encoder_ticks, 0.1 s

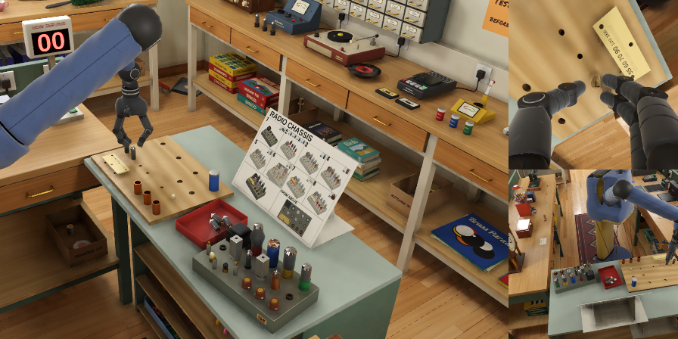R joints -41 136 24 103 -59 27 46, 735 -477 91, -5 -2 -100, -1 100 -2, 23, tips 0 -23 177, 15 22 178, -15 22 178. Torso joints 606. Base. Camera -1025 -982 1127, 85 3 -53, 8 -99 6
1586,3595,2326,3225,1372,2359,2569,23,0,-23,177,15,22,178,-15,22,178,606,0,0,2048

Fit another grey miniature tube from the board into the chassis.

1570,3591,2325,3228,1386,2342,2575,23,0,-23,177,15,23,178,-15,23,178,606,0,0,2048
